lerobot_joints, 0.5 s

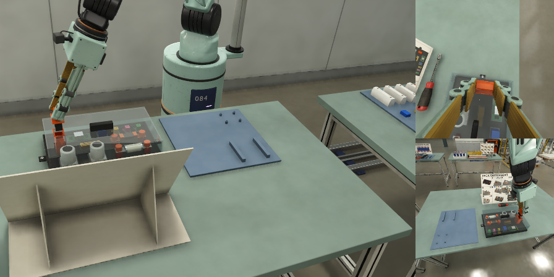R joints 45 30 106 -35 31 73, 550 -652 967, 2 -42 -91, -100 0 -2, 43. Torso joints 5. Base. Camera 1671 -719 1617, -74 37 -56, 38 92 10
{"j1.pos": 44.7, "j2.pos": 29.6, "j3.pos": 105.6, "j4.pos": -34.5, "j5.pos": 30.7, "j6.pos": 73.1, "grip.pos": 24, "t1.pos": 5.0, "forward.pos": 0.0, "left.pos": 0.0, "turn_left.pos": 0.0}

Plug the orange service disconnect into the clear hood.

{"j1.pos": 44.8, "j2.pos": 30.2, "j3.pos": 105.9, "j4.pos": -35.4, "j5.pos": 30.6, "j6.pos": 74.1, "grip.pos": 19, "t1.pos": 5.0, "forward.pos": 0.0, "left.pos": 0.0, "turn_left.pos": 0.0}
